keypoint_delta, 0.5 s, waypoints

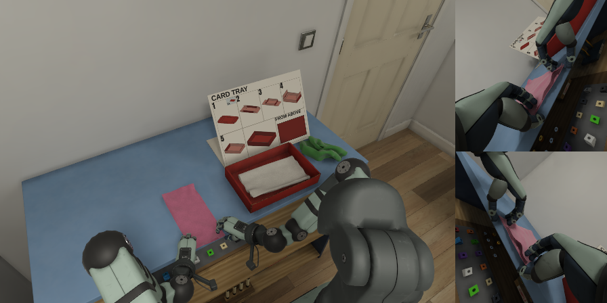R -13 907 515, -40 88 26, -74 -48 48, 21, tips 13 23 105, 18 57 106, 4 58 106, -11 55 102. L -111 908 464, -1 88 47, 2 47 -88, 22, tips 13 -24 104, 18 -58 105, 3 -59 105, -11 -55 102. Base. Camera 911, 0 71 71, 100 0 0

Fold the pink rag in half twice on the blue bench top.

R500500496490494506510507492t501507499i500493499m500495499r500495500 L504500496499495508500505490t500496500i500506500m500504500r500504500 B500500500
